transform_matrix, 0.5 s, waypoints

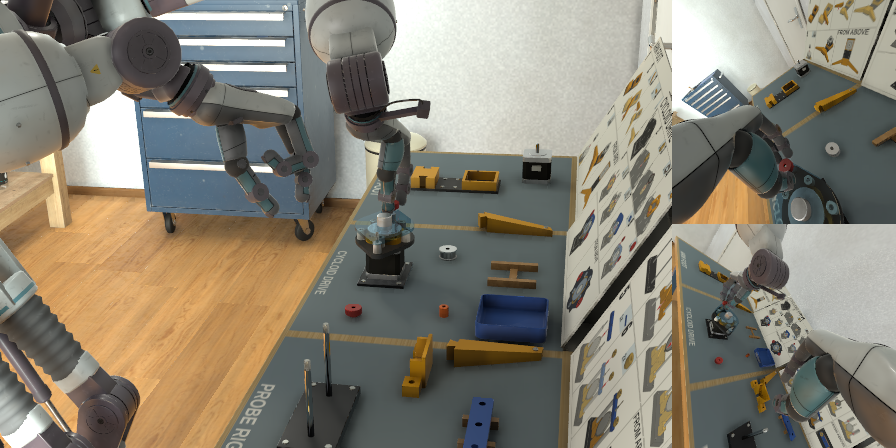R 616 -332 259, 32 -7 -95, 73 65 20, 11, tips 22 36 153, 23 81 155, 9 54 92. L 683 60 113, 0 0 -100, -5 -100 0, 22, tips 21 -34 153, 34 -76 155, 9 -77 154. Base. Camera 950 -1467 691, -21 90 -37, 98 22 -4
right matrix: -0.607 0.729 0.317 0.616 0.753 0.655 -0.065 -0.332 -0.255 0.199 -0.946 0.259; gripper: 0.011; thumb: 0.022 0.036 0.153; index: 0.023 0.081 0.155; middle: 0.009 0.054 0.092
left matrix: 0.999 -0.045 0.003 0.683 -0.045 -0.999 -0.005 0.060 0.003 0.005 -1.000 0.113; gripper: 0.022; thumb: 0.021 -0.034 0.153; index: 0.034 -0.076 0.155; middle: 0.009 -0.077 0.154
base: 0.000 0.000 0.000

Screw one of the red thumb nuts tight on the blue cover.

right matrix: -0.607 0.729 0.316 0.616 0.753 0.655 -0.065 -0.333 -0.254 0.199 -0.946 0.258; gripper: 0.012; thumb: 0.022 0.035 0.153; index: 0.023 0.080 0.155; middle: 0.008 0.054 0.093
left matrix: 0.809 -0.588 0.000 0.684 -0.588 -0.809 -0.002 0.059 0.001 0.002 -1.000 0.112; gripper: 0.001; thumb: 0.023 -0.051 0.149; index: 0.032 -0.070 0.152; middle: 0.009 -0.071 0.152
